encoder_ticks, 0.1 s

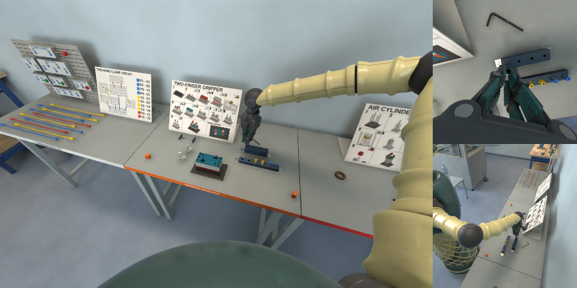R joints 116 42 48 104 103 62 105, 741 -235 109, 1 0 -100, -80 -60 -1, 9. Torso joints 706. Base. Head -6 45. Camera 131 -10 706, 70 -7 -71, -11 -99 0
3363,2526,2589,3237,3220,2755,3245,9,706,0,0,2048,1979,2563

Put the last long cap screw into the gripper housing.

3384,2530,2595,3240,3238,2776,3238,0,706,0,0,2048,1980,2563
